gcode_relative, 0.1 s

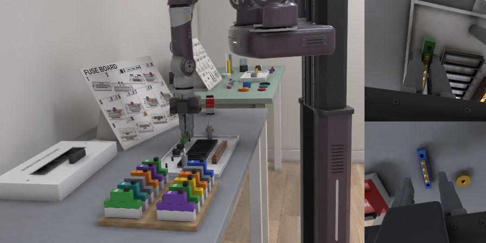R 302 -440 67, 0 0 -100, 99 -16 1, 40. L 312 20 39, 0 0 -100, -95 30 0, 13. Base. Camera 378 1518 427, -3 -97 -22, -100 5 -6

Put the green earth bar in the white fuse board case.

T2 G91 G1 X0.2 Y-0.1 Z-1.6 A0.0 B0.0 C0.0 S0.0
